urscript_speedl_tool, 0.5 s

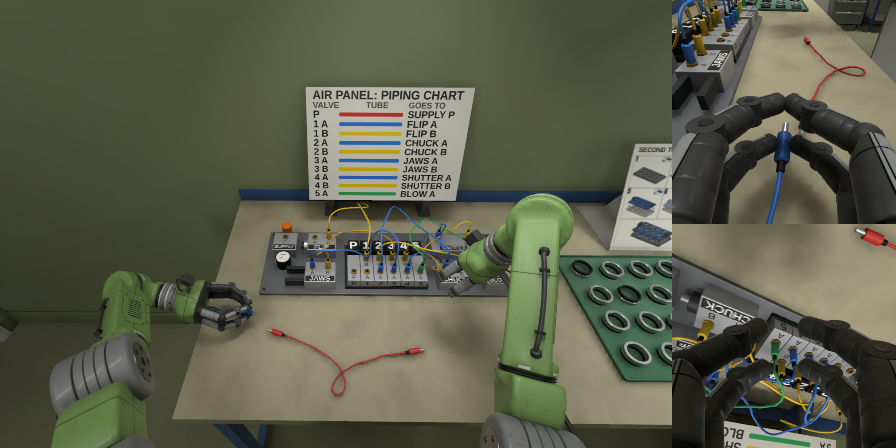R 257 579 399, -15 95 26, -86 0 -50, 21, tips 18 -19 146, 18 18 146, -18 19 146, -18 -18 146. L -209 674 385, 97 24 -3, -3 0 -100, 0, tips 18 7 146, 18 -6 146, -18 -12 147, -18 12 146. Base. Head 0 46. Camera 739, 0 72 70, 100 0 0

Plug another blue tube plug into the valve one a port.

speedl(in_tool([0.000, 0.000, 0.000, 0.00, 0.00, 0.00]), a=5) # right
rq_move(212) # right
set_thumb([0.000, 0.000, 0.000]) # right
set_index([0.000, 0.000, 0.000]) # right
set_middle([0.000, 0.000, 0.000]) # right
set_ring([0.000, 0.000, 0.000]) # right
speedl(in_tool([0.012, 0.001, -0.006, 0.04, 0.04, -0.01]), a=5) # left
rq_move(255) # left
set_thumb([0.000, 0.000, 0.000]) # left
set_index([0.000, 0.000, 0.000]) # left
set_middle([0.000, 0.000, 0.000]) # left
set_ring([0.000, 0.000, 0.000]) # left
set_base([0.000, 0.000, 0.000])
set_head([0.00, 0.00])
